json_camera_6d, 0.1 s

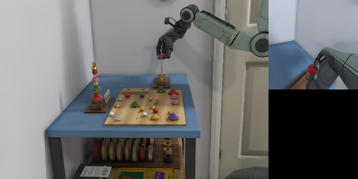R 137 -155 1475, -23 96 18, -33 -25 91, 22, tips 23 27 129, 23 83 131, 8 54 76, -13 51 68. Base. Camera 1155, -4 -96 -29
{"arm": {"position": [0.137, -0.155, 1.475], "rotation": [-0.915, -0.155, -0.372, -0.328, -0.250, 0.911], "gripper": 0.022, "thumb": [0.023, 0.027, 0.129], "index": [0.023, 0.083, 0.131], "middle": [0.008, 0.054, 0.076], "ring": [-0.013, 0.051, 0.068]}, "base": [0.000, 0.000, 0.000]}

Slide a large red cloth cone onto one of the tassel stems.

{"arm": {"position": [0.139, -0.124, 1.484], "rotation": [-0.910, -0.170, -0.378, -0.329, -0.260, 0.908], "gripper": 0.007, "thumb": [0.023, 0.032, 0.128], "index": [0.024, 0.078, 0.129], "middle": [0.008, 0.054, 0.076], "ring": [-0.013, 0.051, 0.068]}, "base": [0.000, 0.000, 0.000]}
